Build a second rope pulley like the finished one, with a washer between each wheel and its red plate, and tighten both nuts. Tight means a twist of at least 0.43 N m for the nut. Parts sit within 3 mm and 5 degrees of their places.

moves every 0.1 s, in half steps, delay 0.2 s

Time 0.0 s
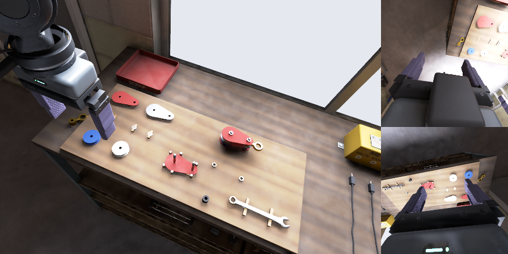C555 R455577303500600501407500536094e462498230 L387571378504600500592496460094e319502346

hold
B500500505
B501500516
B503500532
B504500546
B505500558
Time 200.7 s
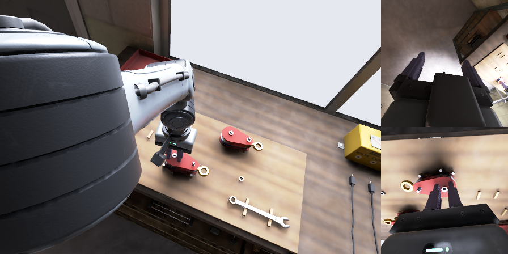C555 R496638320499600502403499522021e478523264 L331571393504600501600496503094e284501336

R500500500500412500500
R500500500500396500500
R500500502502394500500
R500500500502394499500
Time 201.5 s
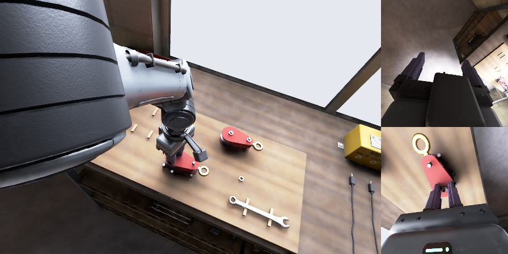C555 R498639320498600501445500417021e476517270 L331571393503600501600496503094e284501336

R500500500500500500500
hold
hold
R500500500500500500492
hold
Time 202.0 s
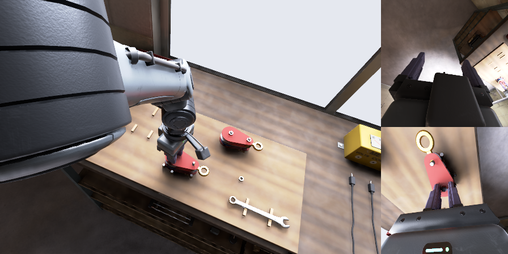C555 R498639320498600501446500416021e476517270 L331571393504600501600496503094e284501336

hold
hold
R500500500500500500494
hold
R500500500500500500494
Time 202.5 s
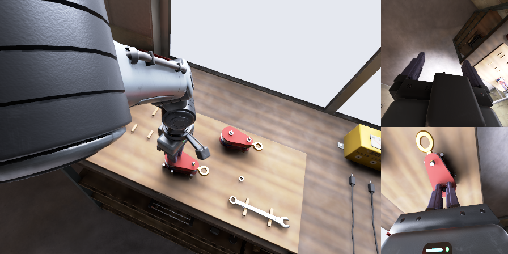C555 R498639320498600501446500416013e476517270 L331571393504600501600496503094e284501336

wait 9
R500500500500502500500
R500500500500510500500
R500500500500518500500
R500500498500522500500
R500500498500524500500
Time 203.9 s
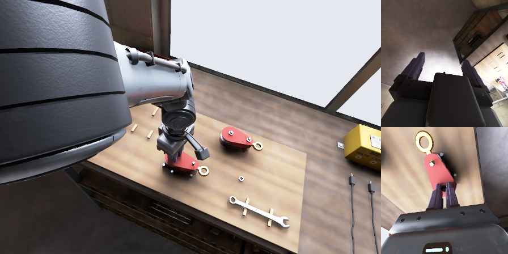C555 R498639320498600501441500419013e476517269 L331571393504600501600496503094e284501336

R500500500500524500500
R500500500500524500500
R500500498500524500500
R500500498500524502500
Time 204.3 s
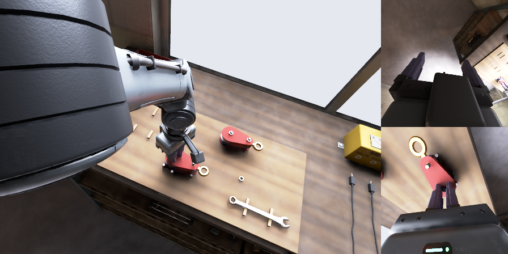C555 R498639320498600502428500430014e476518268 L331571393504600501600496503094e284501336

R500500500500496500500
hold
hold
hold
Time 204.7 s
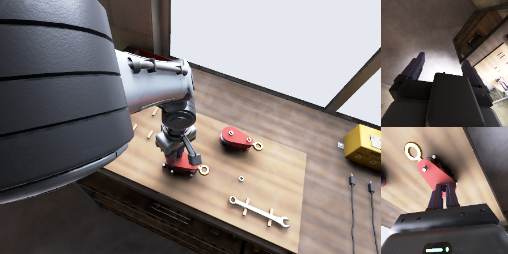C555 R498639320498600502426500433014e476518268 L331571393504600501600496503094e284501336

hold
R500500500500500500514
R500500500500500500507
hold
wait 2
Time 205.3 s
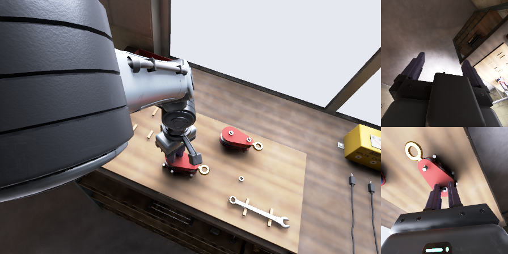C555 R498639320498600501426500433028e476518268 L331571393504600501600496503094e284501336

hold
hold
hold
R500500500500492500500
R500500500500466500500
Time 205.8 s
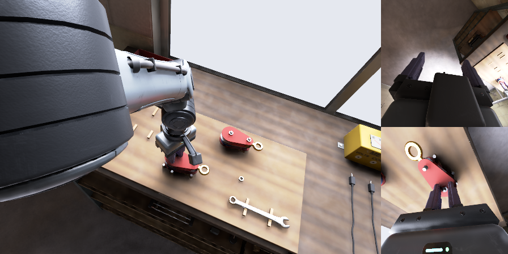C555 R497639320498600502426500433021e476518268 L331571393504600501600496503094e284501336

R500500500500448500500
R500500500500462500500
hold
hold
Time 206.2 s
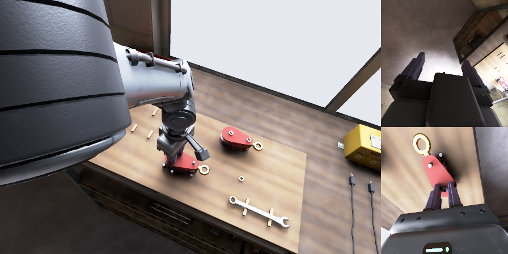C555 R498639320498600501447500415021e476517270 L331571393503600501600496503094e284501336

hold
hold
R500500500500500500479
hold
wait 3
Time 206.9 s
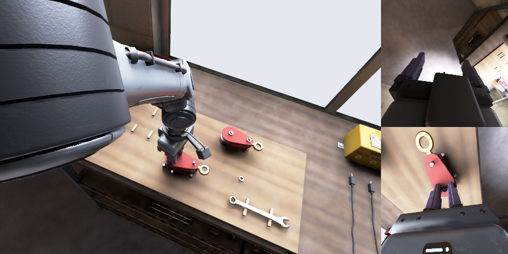C555 R498639320498600501448500415018e476517270 L331571393504600501600496503094e284501336

hold
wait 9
R499500498500502500500
R498500500500510500500
R500500500500520500500
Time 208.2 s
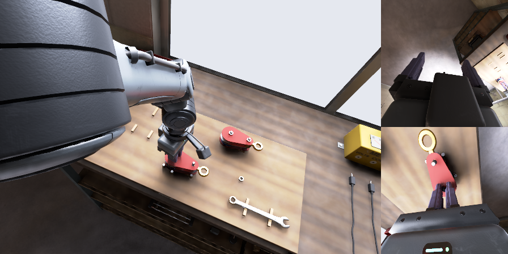C555 R498639320498600501448500415013e476517270 L331571393504600501600496503094e284501336

R500500500500524500500
R500500500500524500500
R500500500500524500500
R500500500500496500500
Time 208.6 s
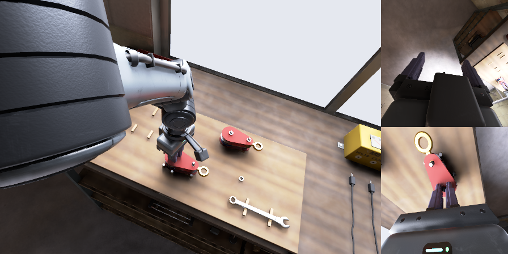C555 R498639320498600502438500421013e476518269 L331571393504600501600496503094e284501336

hold
hold
hold
hold
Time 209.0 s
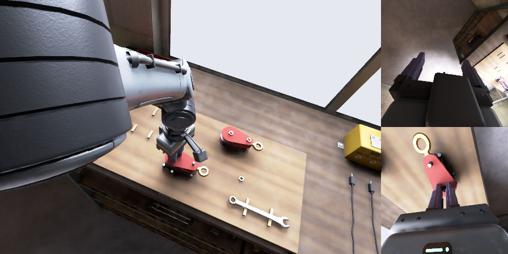C555 R498639320498600502438500421013e476518269 L331571393504600501600496503094e284501336

R500500500500500500514
R500500500500500500508
hold
hold
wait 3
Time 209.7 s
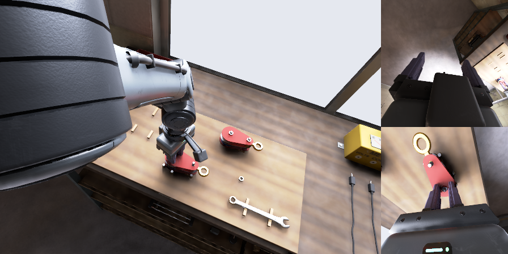C555 R498639320498600501438500421021e476518269 L331571393504600501600496503094e284501336

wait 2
R500500500500494500500
R500500500500488500500
R500498500498484500500
R500498500498482500500
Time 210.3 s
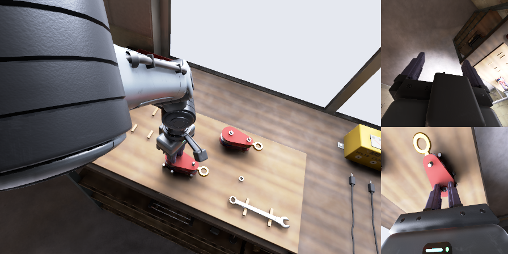C555 R498639320498600501441500420021e476517269 L331571393504600501600496503094e284501336

R500498500500484500500
R500498500500486500500
hold
hold
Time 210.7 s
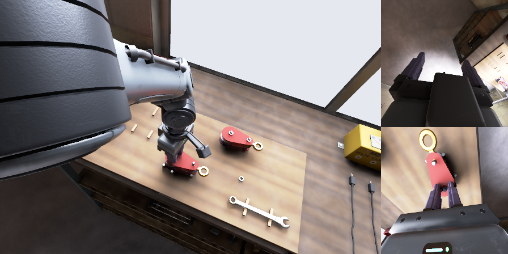C555 R498638320498600501451500413021e476517270 L331571393503600501600496503094e284501336

hold
R500500500500500500479
hold
hold
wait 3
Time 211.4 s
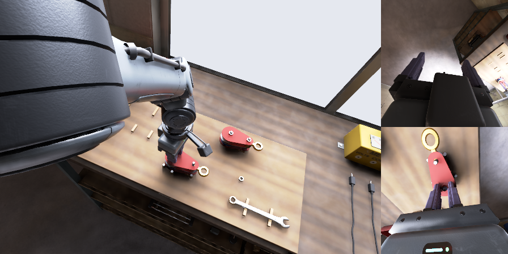C555 R498638321498600500453500412015e476517270 L331571393504600501600496503094e284501336

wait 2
R500500500500502500500
R500500500500506500500
R500500500500508500500
R500502500500508500500
R500502500500508500500
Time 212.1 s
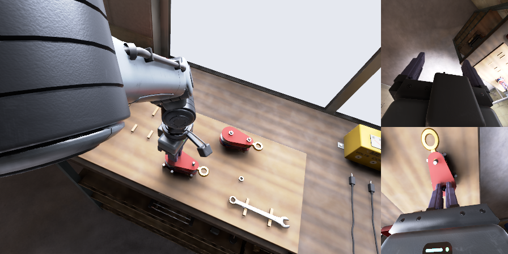C555 R498638321498600500451500413012e476517270 L331571393504600501600496503094e284501336

hold
hold
R500502500500506500500
hold
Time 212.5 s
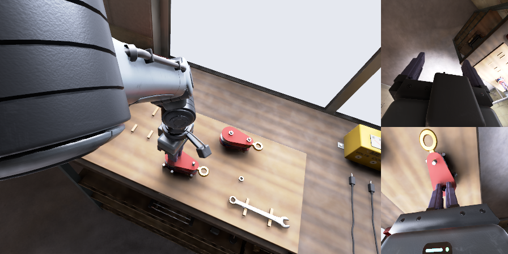C555 R498638321498600501449500414012e476517270 L331571393504600501600496503094e284501336

R500502500500506500500
hold
R500502500498506500500
hold
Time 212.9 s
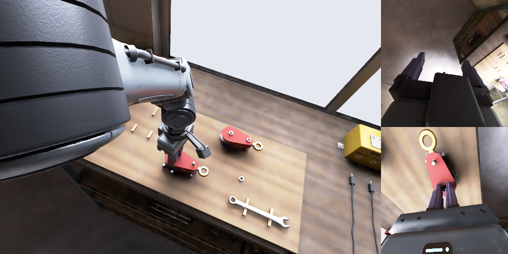C555 R498638320498600501447500415012e476517270 L331571393504600501600496503094e284502336

R500502500500506500500
hold
R500500500500506500500
hold
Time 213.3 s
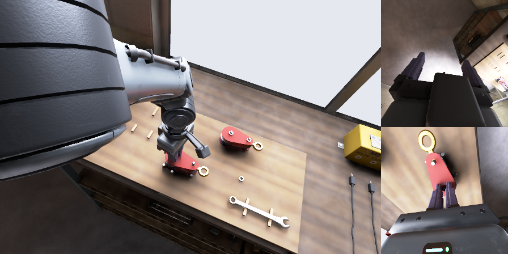C555 R498638320499600501446500416012e476517270 L331571393504600501600496503094e284501336

R500502500500506500500
hold
R500502500500506500500
hold
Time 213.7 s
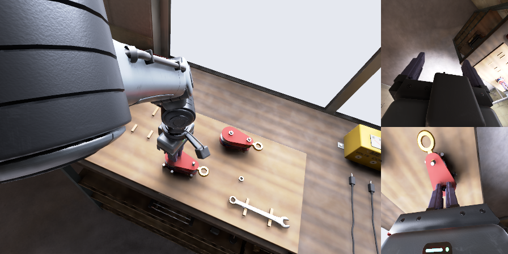C555 R498638320499600501445500417012e476517270 L331571393504600501600496503094e284501336

R500502500500506500500
R500502500500506500500
R500502500500506500500
R500502500500506500500
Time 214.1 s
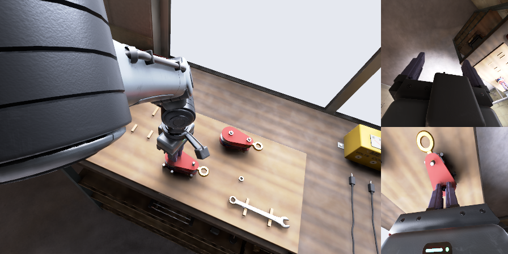C555 R498638320499600501443500418012e476517270 L331571393504600501600496503094e284501336

R500502500500506500500
hold
R500500500500506500500
R500500500500508500500
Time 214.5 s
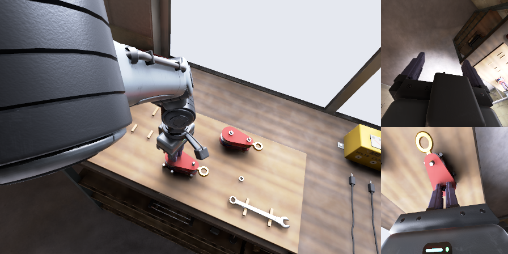C555 R498638320499600501442500419012e476517269 L331571393504600501600496503094e284501336

R500500500500510500500
R500500500500510500500
R500500500500510500500
R500500500500510500500
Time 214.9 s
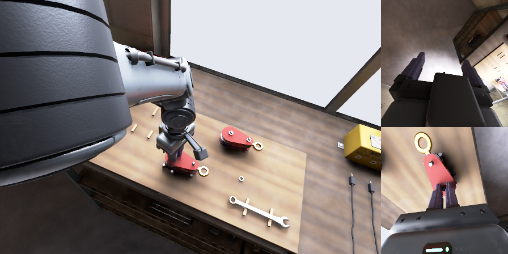C555 R498638320499600501439500421013e476517269 L331571393504600501600496503094e284502336

R500500500500510500500
R500500498500510500500
R500500498500510500500
R500500498500510500500
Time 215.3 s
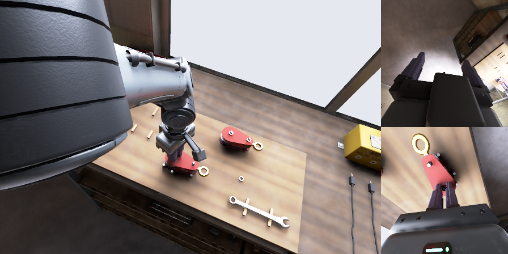C555 R498638320499600501434500425013e476518269 L331571393504600501600496503094e284501336

R500500500500508500500
R500500500500508500500
R500500500500510500500
R500500500500510500500
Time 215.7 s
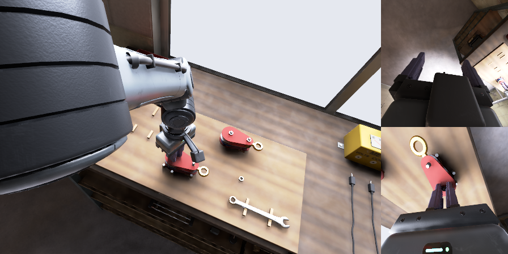C555 R498638320499600501431500428013e476518269 L331571393504600501600496503094e284501336

R500500500500510500500
R500500500500510500500
R500500500500508500500
R500502500500508500500
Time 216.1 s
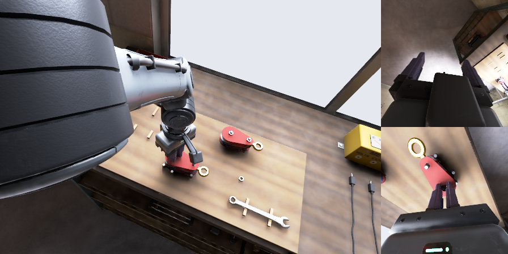C555 R498638320499600501427500432013e476518268 L331571393504600501600496503094e284501336

R500500500500510500500
R500500500500510500500
R500500500500508500500
hold
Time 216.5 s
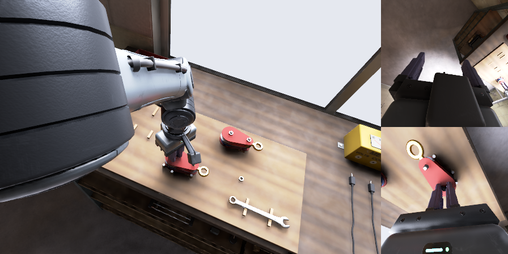C555 R497638320499600501423500436014e476518268 L331571393504600501600496503094e284502336

hold
R500500500500502500514
R500500500500502500509
hold
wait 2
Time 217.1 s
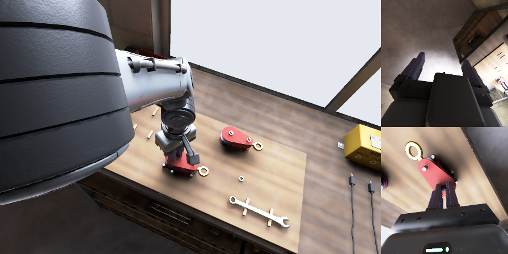C555 R497638320499600501422500438014e476519268 L331571393504600501600496503094e284501336

hold
hold
hold
R500490500
R500478500
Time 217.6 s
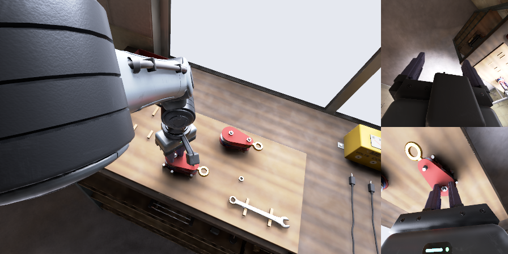C555 R497638320499600501421500438023e476519268 L331571393504600501600496503094e284501336

R502468499
R506466500
R519472497
R537480491
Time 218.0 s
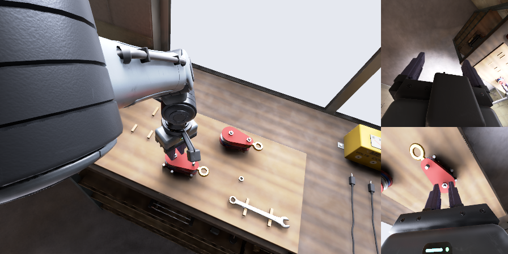C555 R498633320499600501421500438023e475516267 L331571393504600501600496503094e284501336

R549490488498502500500
R554498489
R556502490
R561502487
